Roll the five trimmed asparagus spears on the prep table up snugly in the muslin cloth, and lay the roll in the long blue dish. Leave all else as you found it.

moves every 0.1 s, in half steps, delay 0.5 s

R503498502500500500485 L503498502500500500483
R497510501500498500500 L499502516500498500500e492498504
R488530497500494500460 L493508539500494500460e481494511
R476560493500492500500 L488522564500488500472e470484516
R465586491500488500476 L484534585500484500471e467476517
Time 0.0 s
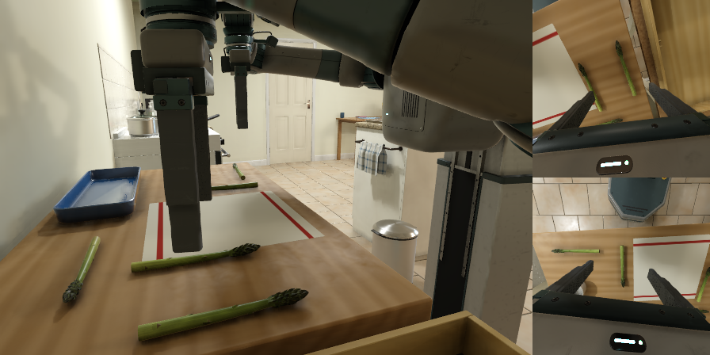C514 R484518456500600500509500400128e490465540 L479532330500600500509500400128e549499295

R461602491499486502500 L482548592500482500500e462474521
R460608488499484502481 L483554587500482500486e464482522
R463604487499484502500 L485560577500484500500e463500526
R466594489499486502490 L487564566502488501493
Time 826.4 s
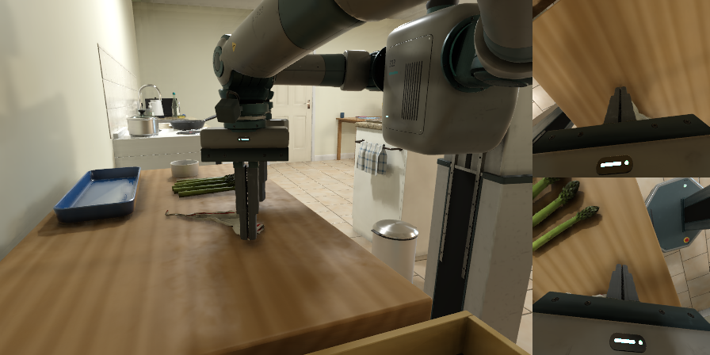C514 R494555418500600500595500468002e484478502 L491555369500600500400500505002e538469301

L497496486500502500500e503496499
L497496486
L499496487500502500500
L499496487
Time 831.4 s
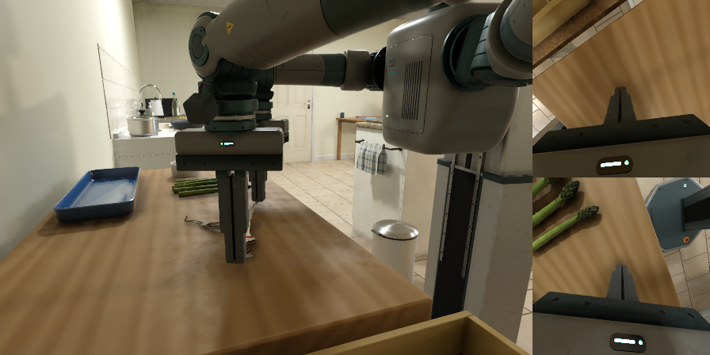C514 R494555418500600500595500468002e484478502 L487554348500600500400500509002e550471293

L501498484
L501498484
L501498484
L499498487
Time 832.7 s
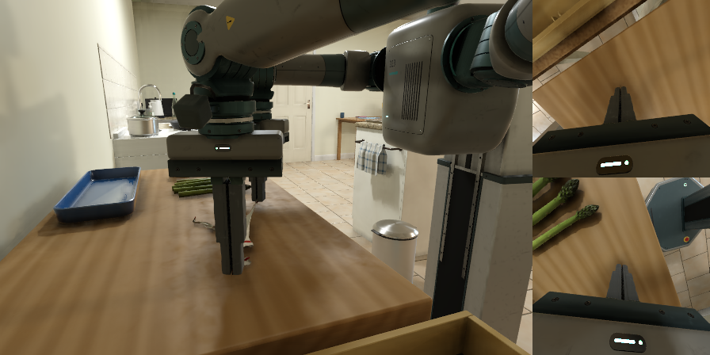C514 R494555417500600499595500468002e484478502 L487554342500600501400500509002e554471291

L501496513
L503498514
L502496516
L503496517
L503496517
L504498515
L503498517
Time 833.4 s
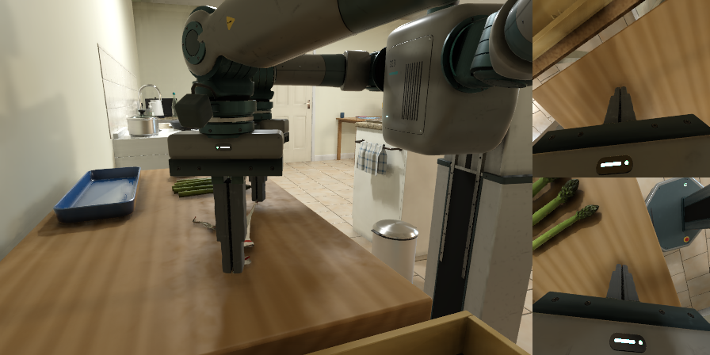C514 R494555417500600499595500468002e484478502 L487554343500600501400500509002e553471291

L503498517
hold
hold
hold
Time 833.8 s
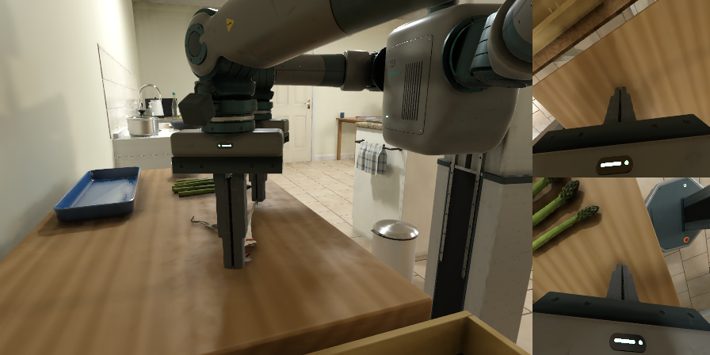C514 R494555418500600500595500468002e484478502 L487554345500600500400500509002e552471292

hold
hold
hold
hold
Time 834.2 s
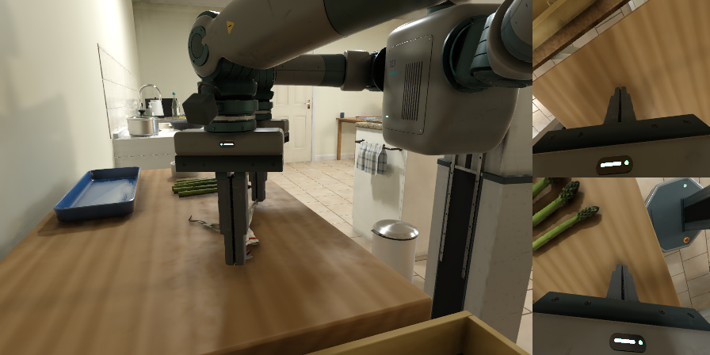C514 R494555418500600500595500468002e484478502 L487554348500600500400500509002e551471293

L502498508
L503498514
L502498518
L504498519
L505498518
L507498519
L506498521
L504498522
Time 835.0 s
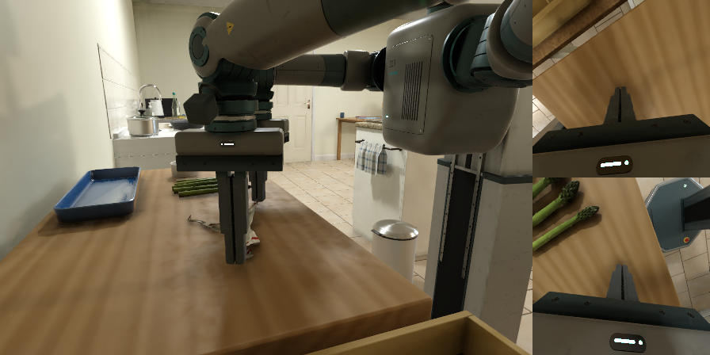C514 R494555418500600500595500468002e484478502 L487554349500600500400500509002e550471293

L503498521
L504498519
hold
L504496508
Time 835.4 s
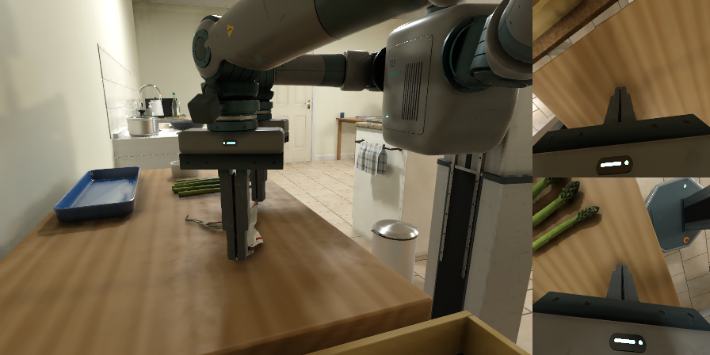C514 R494555418500600500595500468002e484478502 L488554351500600500400500509002e549471294

hold
hold
hold
hold
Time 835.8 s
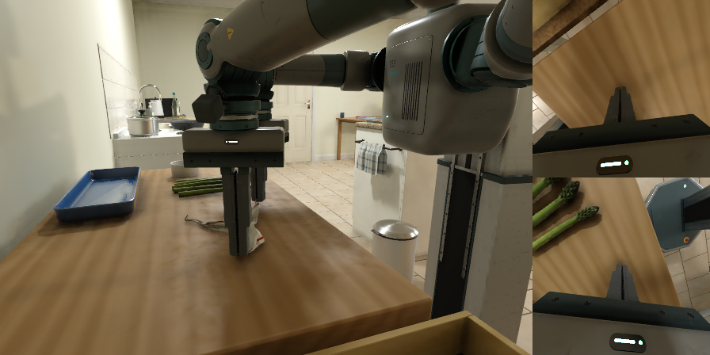C514 R494555418500600500595500468002e484478502 L488554355500600500400500509002e547470295

hold
L500498493e499494502
L499498483
L499498476
L501498474
L499496476
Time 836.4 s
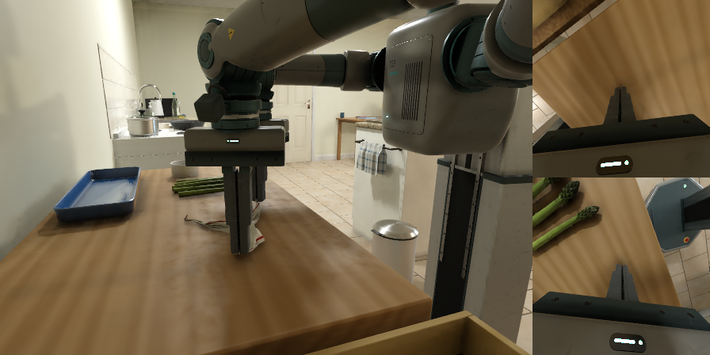C514 R494555418500600500595500468002e484478502 L488554355500600500400500509002e546470295

L498496474
L498496474
L498498474
L497498476
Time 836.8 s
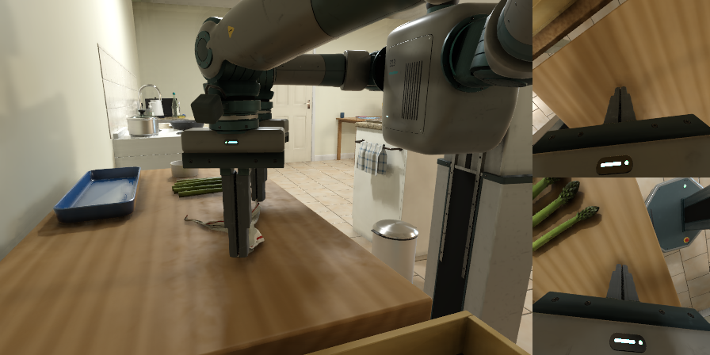C514 R494555418500600500595500468002e484478502 L488554352500600500400500509002e548470295

L497498476
hold
L499498490
hold
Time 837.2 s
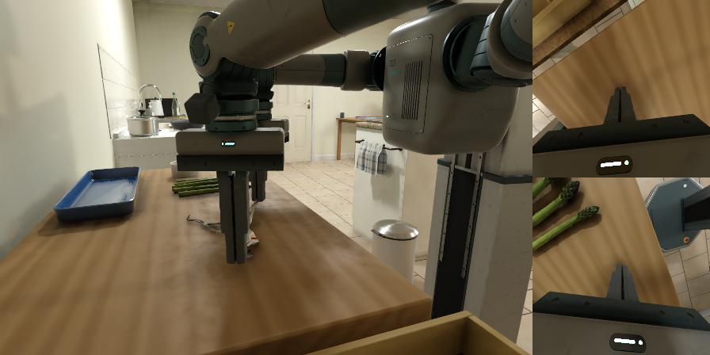C514 R494555418500600500595500468002e484478502 L488554348500600500400500509002e550470293

hold
L502498501
hold
hold
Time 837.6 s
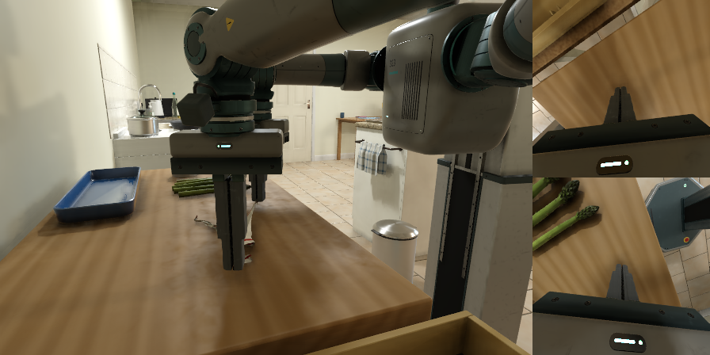C514 R494555418500600500595500468002e484478502 L487554344500600501400500509002e552471292

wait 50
R499498512 L501498510
R498496518 L497498519497498501500
R495494526 L493498529497496501500
R496494528500502500500 L492498531
R496496528 L492498533500496500500
R497498527502504501500 L493500532500494500500
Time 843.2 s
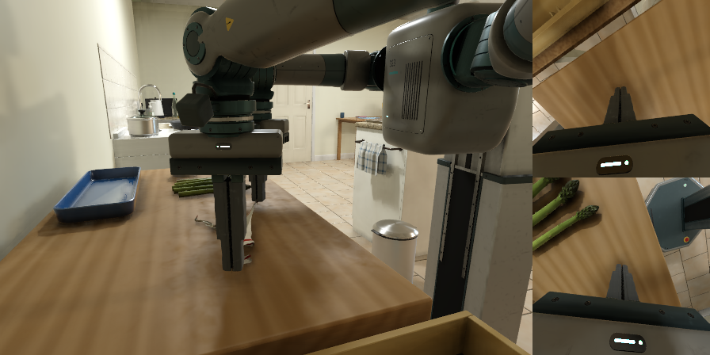C514 R494555418500600500595500468002e484478502 L487554344500600501400500509002e552471292

R497498527 L493500532
R498496525 L493500532499494502500e473490518
R498496525500502500500 L493498532e472490520
R497496527 L493498532500496500500
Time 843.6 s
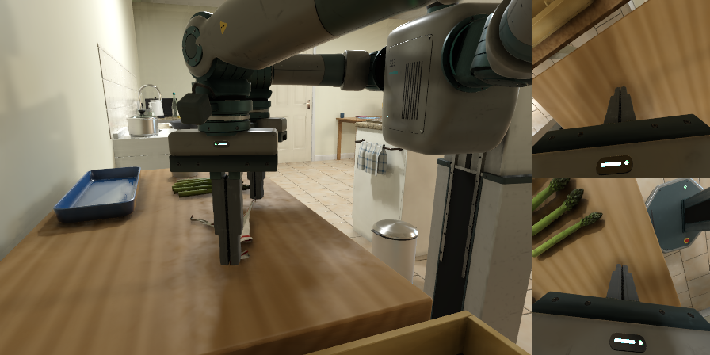C514 R493555421500600499595500468002e483477505 L485554348500600500400500507002e549471294

R497498527500504500500 L494498530500496500500
R495500526 L494500530500496500500
R495502526501504498500e502498523 L496502531500496500500
R495504526 L496504531500496500500
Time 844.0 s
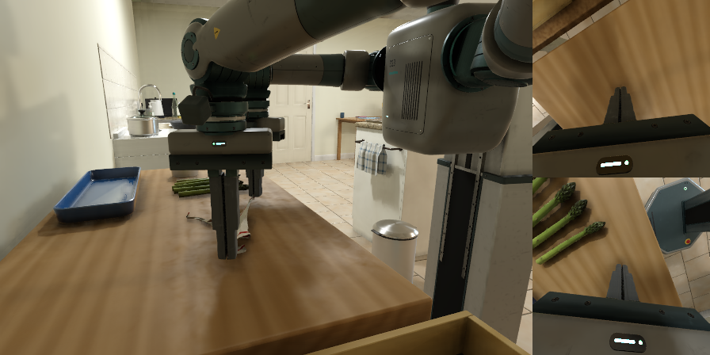C514 R492555425500600500594500466002e484477508 L484555353500600500400500504002e545470296

R497504527500504500500 L497504529
R497506527 L497504529500496500500
R496506528500504500500 L498506528
R497506527500504500500 L498506528500496500500
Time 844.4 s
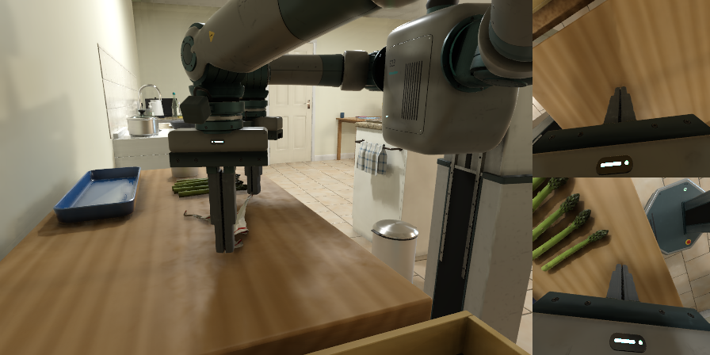C514 R491555429500600500594500465002e484477513 L483555358500600500400500501002e542469299

R495508526 L498508528
R496508524500504500500 L501508527500496500500
R498506518
hold
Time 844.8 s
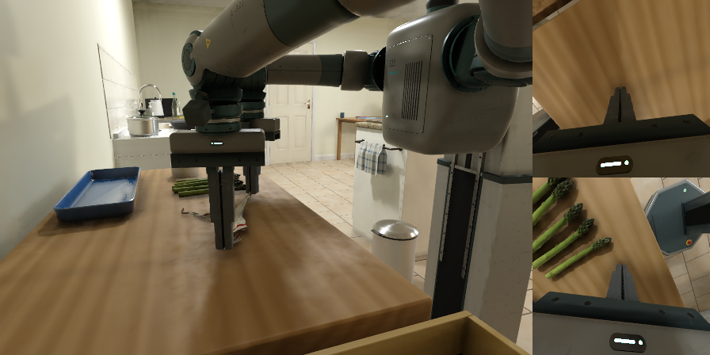C514 R490556433500600500593500463002e484477517 L482556363500600500400500499002e538469301

hold
hold
hold
R502498501500500500514
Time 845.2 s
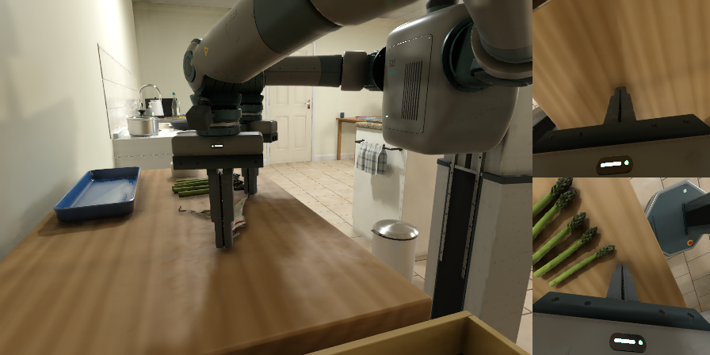C514 R489557437500600500592500461002e485478521 L481557367500600500400500497002e535470304

hold
hold
hold
hold
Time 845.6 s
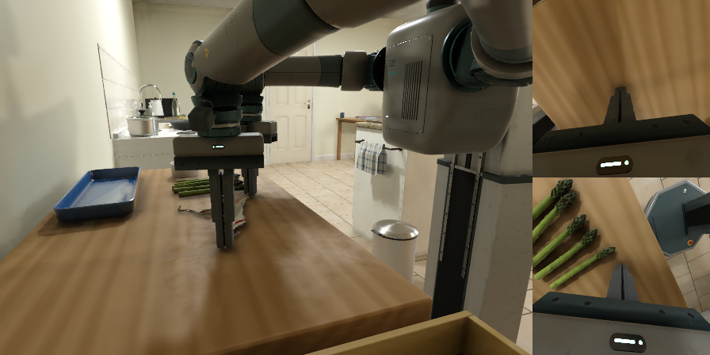C514 R489558438500600500592500460002e485478522 L481558368500600500400500497002e534470304

hold
R502496504
R504486505500502500504
R504474508500506500503
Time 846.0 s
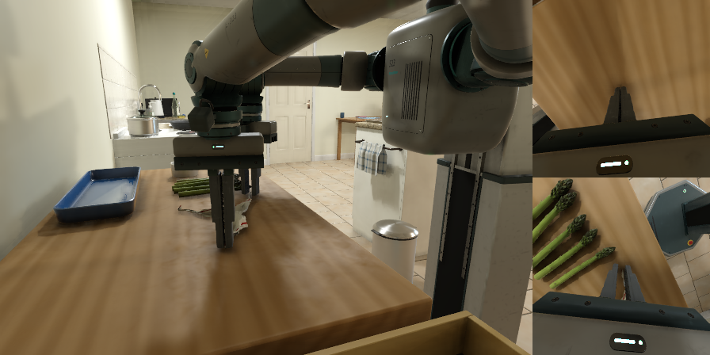C514 R489558438500600500592500460016e485478521 L481558368500600500400500497002e534470304

R505466511500508500500
R504464512500510500500
R505468511500510500500
R504474508500512500504
R504482505500522500500
R502486501500532500503
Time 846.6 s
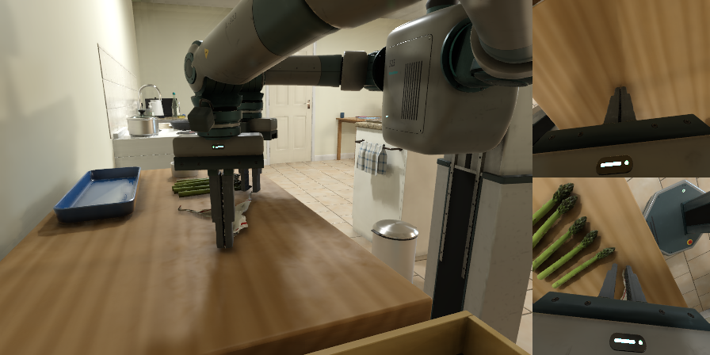C514 R489555438500600500591500459019e485477522 L481558368500600500400500497002e534470304

R502490501500540500500
R500490500500544500503
R500490500500546500500e501488496
R501492498500546500504
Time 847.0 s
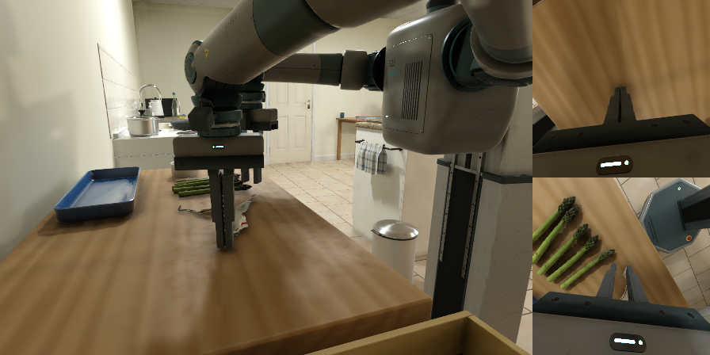C514 R490550439500600500588500453023e485474524 L481558368500600500400500497002e534470304

R501492498500544500500
R501492498499544502503
R498492499499544502500
R498494499500546500503
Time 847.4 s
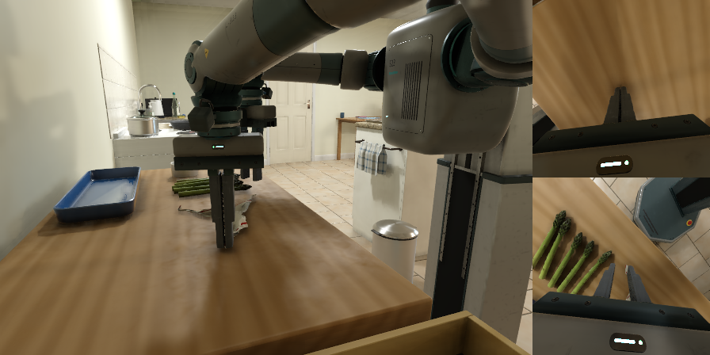C514 R489549439500600500575500434030e485473524 L481558368500600500400500497002e534470304

R498494496500546500500
R498494496500546500504
R496494495500544500500
R496494495500544500503
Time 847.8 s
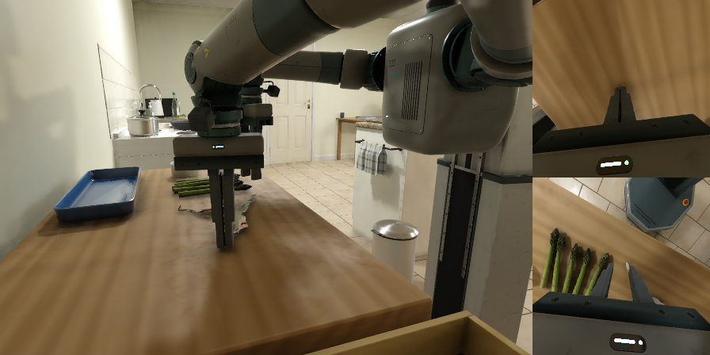C514 R489547439500600500555500416037e485471523 L481558367500600500400500497002e534470304

R496494495500544500500
R497494493500546500503
R496494492499546502500
R494494491499546502504
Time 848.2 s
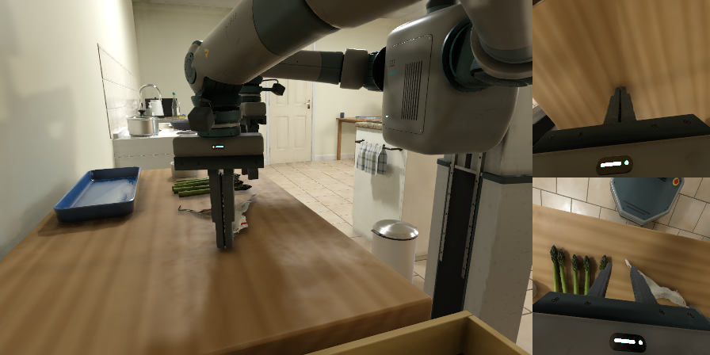C514 R489547438500600500530500405044e485470522 L481558368500600500400500497002e534470304

R494494491500544500500e499492490
R494496491500544500503e499492487
R492496490500544500500e499494487
R492496487500546500503e498496484
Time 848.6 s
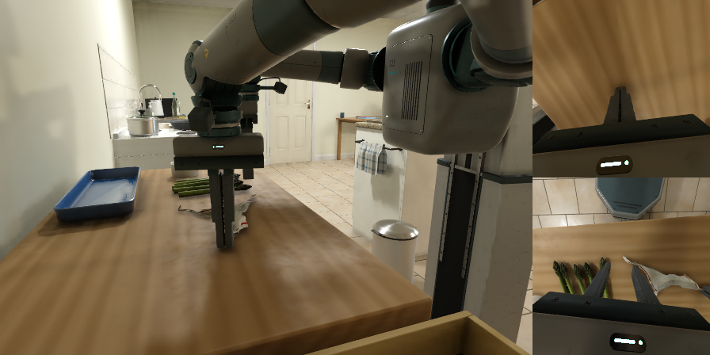C514 R488546437500600500504500400050e485469521 L481558368500600500400500497002e534470304

R492496487500546500500
R492496487499544502503
R490496486499544502500
R488496485499544502504
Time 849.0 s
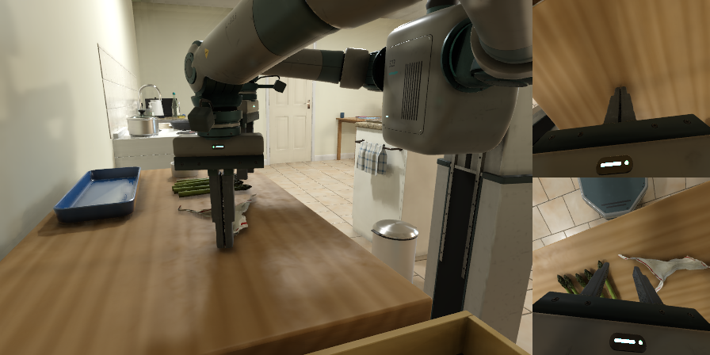C514 R486545435500600500478500402057e485468519 L481558368500600500400500497002e534470304

R488496482500546500500
R488498482500546500503
R486498481500544500500
R486498481500544500503
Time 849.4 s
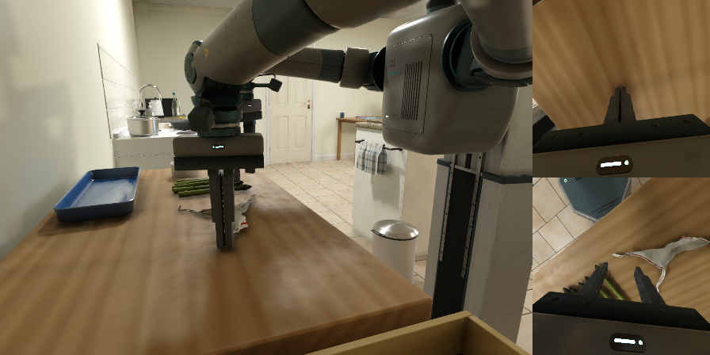C514 R485545432500600500453500412063e485467517 L481558367500600500400500497002e534470304

R487496479499544502500
R490496479499546502504
R489496476499546502500
R488498478500542500500
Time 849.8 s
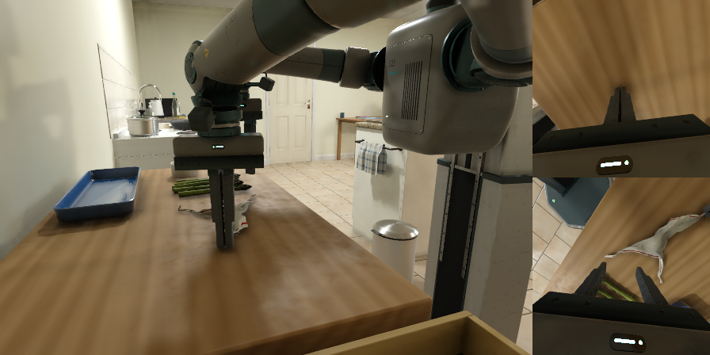C514 R482545429500600500431500428070e485467513 L481558368500600500400500497002e534470304

R491498484500530500500
hold
hold
L502498504
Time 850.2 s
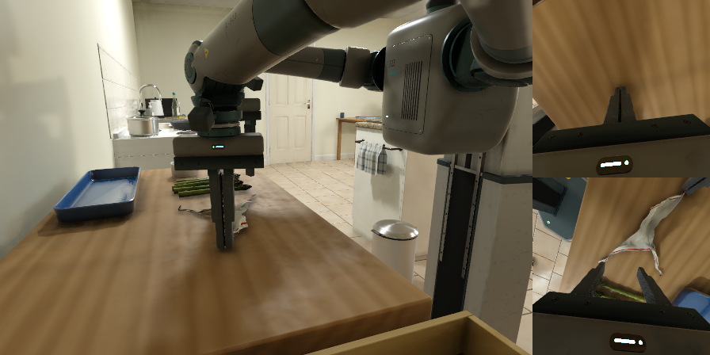C514 R480545425500600500414500448077e485466510 L481558368500600500400500497002e534470304

hold
hold
hold
hold
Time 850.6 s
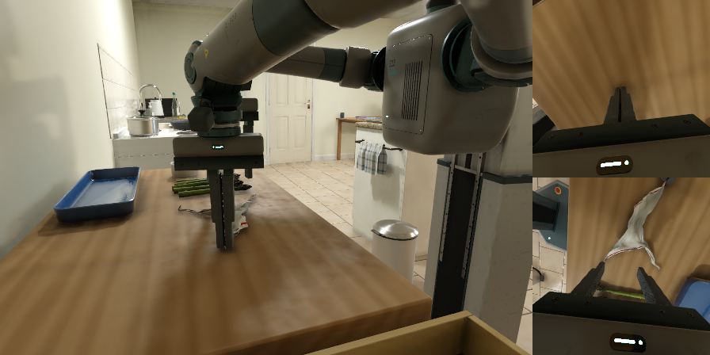C514 R478545422500600501407500463077e485466506 L481558367500600500400500497002e534470304

R498506496500500500505
R495516489500502500511
R491522484
R488524482499502502505
R488524482499502502500
R488524482499502502505
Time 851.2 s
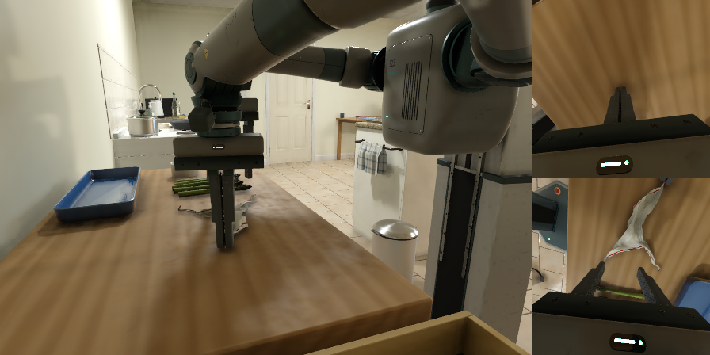C514 R478545422500600500407500463077e485466506 L481558368500600500400500497002e534470304

R488524482
R489524481500502500506e499518476
R489524481e500514471
R489522481500502500500
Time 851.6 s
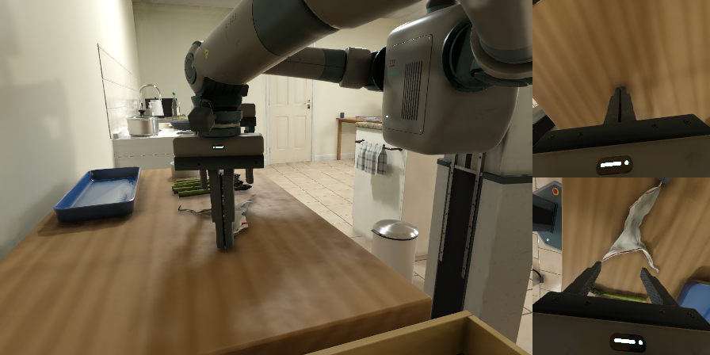C514 R477548420500600500407500464093e484468503 L481558368500600500400500497002e534470304

R492514487
hold
R500502500
hold
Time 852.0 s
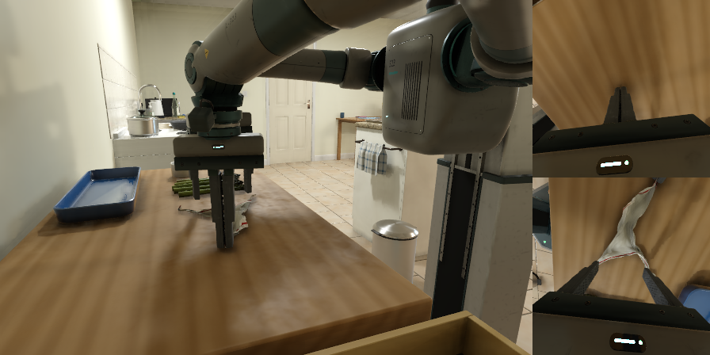C514 R474552416500600500406500465104e484471500 L481558368500600500400500497002e534470304

hold
hold
hold
R502500501
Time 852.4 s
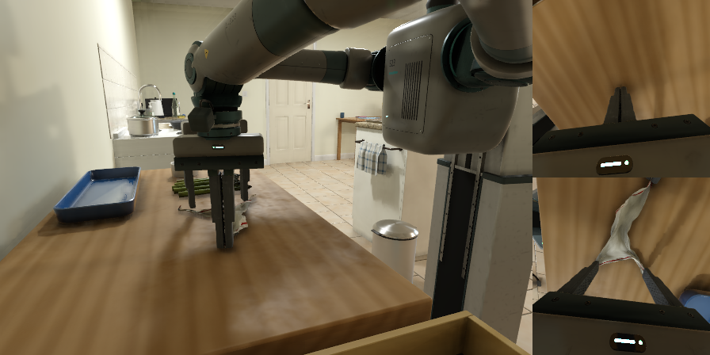C514 R473555413500600501406500466104e484473496 L481558368500600500400500497002e534470304

R502502501
R502504501
R503506502
R503506502
R503506502
R502506501
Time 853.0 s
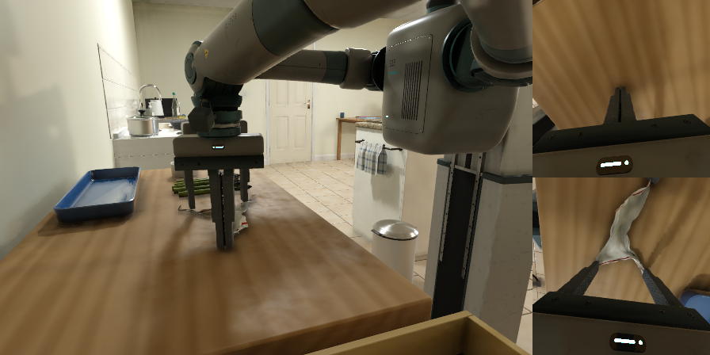C514 R473556413500600500406500466104e484473496 L481558368500600500400500497002e534470304

R502506501
R502506501
R502506501
R503506502
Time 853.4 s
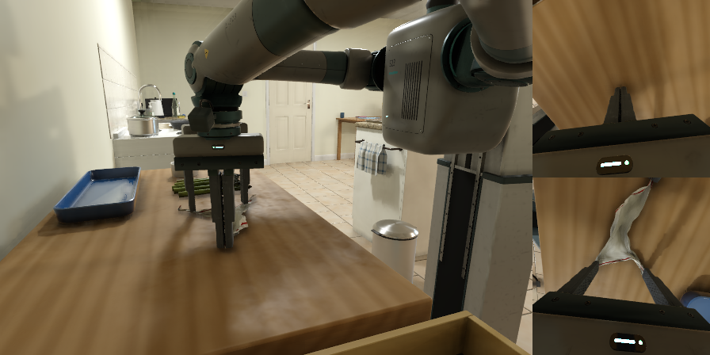C514 R473557413500600500406500466104e484474496 L481558368500600500400500497002e534470304

R502506504
R502498501
R502498501
hold
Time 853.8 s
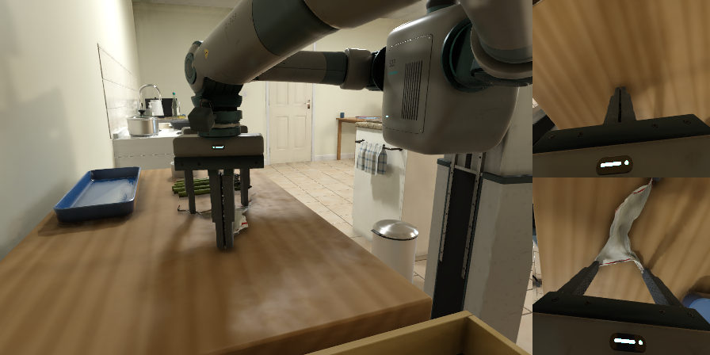C514 R473558413500600500406500466104e484475496 L481558368500600500400500497002e534470304

hold
hold
hold
hold
hold
